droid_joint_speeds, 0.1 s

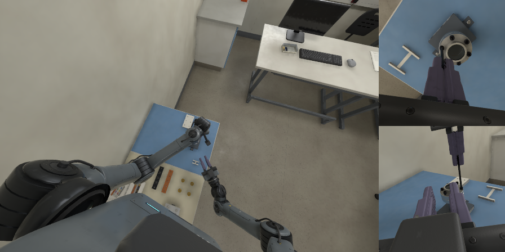R joints 21 25 -118 65 68 18 55, 309 -20 181, 61 79 0, 79 -61 0, 24. L joints 6 -3 -26 84 14 -91 55, 433 70 184, -1 0 -100, -67 74 0, 4. Torso joints 727. Base. Camera 207 25 1012, 29 16 -94, 47 -88 0

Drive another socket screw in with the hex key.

[0.00, 0.00, 0.00, 0.00, 0.00, 0.00, 0.00, 0.75, -0.01, 0.02, 0.17, 0.02, -0.93, 0.04, -1.25, 1.00, 0.000, 0.000, 0.000, 0.00]
